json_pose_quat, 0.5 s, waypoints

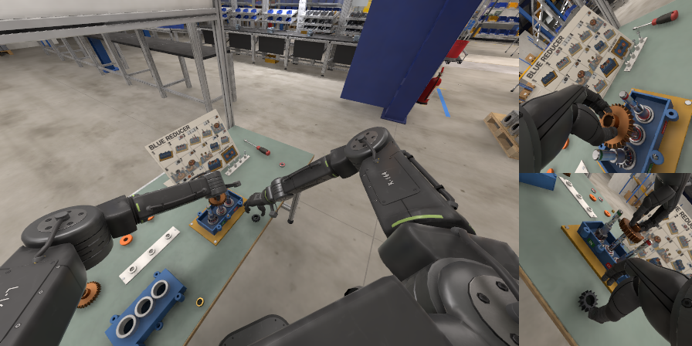R 511 -150 918, 0 0 -100, 62 78 0, 50, tips 13 8 105, 20 70 105, 6 71 105, -8 34 55, -18 33 50. L 592 -13 997, 1 0 -100, -99 -14 -1, 21, tips 12 -21 104, 19 -55 105, 4 -55 105, -8 -36 47, -19 -36 43. Base. Head -20 45. Camera 132 -29 1564, 66 -24 -72, -34 -94 0
{"right": {"position": [0.511, -0.150, 0.918], "rotation": [0.000, 0.330, 0.944, -0.002], "gripper": 0.050, "thumb": [0.013, 0.008, 0.105], "index": [0.020, 0.070, 0.105], "middle": [0.006, 0.071, 0.105], "ring": [-0.008, 0.034, 0.055], "little": [-0.018, 0.033, 0.050]}, "left": {"position": [0.592, -0.013, 0.997], "rotation": [0.002, -0.754, 0.656, -0.002], "gripper": 0.021, "thumb": [0.012, -0.021, 0.104], "index": [0.019, -0.055, 0.105], "middle": [0.004, -0.055, 0.105], "ring": [-0.008, -0.036, 0.047], "little": [-0.019, -0.036, 0.043]}, "base": [0.000, 0.000, 0.000], "head": [-0.352, 0.793]}

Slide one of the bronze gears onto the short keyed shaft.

{"right": {"index": [0.020, 0.071, 0.106], "middle": [0.005, 0.071, 0.105], "little": [-0.018, 0.033, 0.049]}, "left": {"position": [0.590, -0.013, 0.982], "rotation": [0.004, -0.761, 0.649, 0.000], "gripper": 0.007, "thumb": [0.016, -0.051, 0.092], "index": [0.018, -0.040, 0.100], "middle": [0.004, -0.041, 0.098], "little": [-0.018, -0.035, 0.043]}}
